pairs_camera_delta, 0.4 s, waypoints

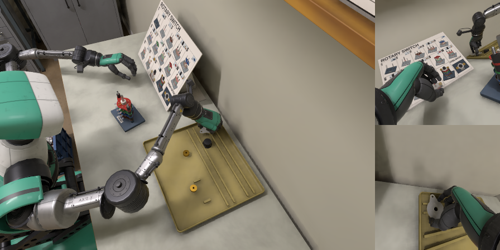R 88 8 949, 0 48 88, 100 7 -4, 32, tips 15 16 124, 15 80 126, 7 45 63, -10 43 56, -22 41 51. L -252 -221 1039, 63 57 53, -78 47 42, 20, tips 15 -30 124, 21 -64 125, 4 -65 125, -12 -65 122, -27 -67 109. Base. Camera 806, 2 -58 -82

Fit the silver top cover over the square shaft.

R: position x=-18 y=-31 z=-40 rotation rx=+0.2 ry=-4.5 rz=-6.4 grip=-15 thumb thumb_x=+0 thumb_y=+12 thumb_z=-1 index index_x=+1 index_y=-11 index_z=-2 middle middle_x=+0 middle_y=+0 middle_z=+0 ring ring_x=+0 ring_y=+1 ring_z=+0 little little_x=+0 little_y=+0 little_z=+0 | L: position x=+0 y=+0 z=-1 grip=+1 thumb thumb_x=+0 thumb_y=-1 thumb_z=-1 index index_x=+0 index_y=+0 index_z=+0 middle middle_x=+0 middle_y=+1 middle_z=-1 ring ring_x=+0 ring_y=+0 ring_z=+0 | base forward=+0 left=+0 turn_left=+0.0
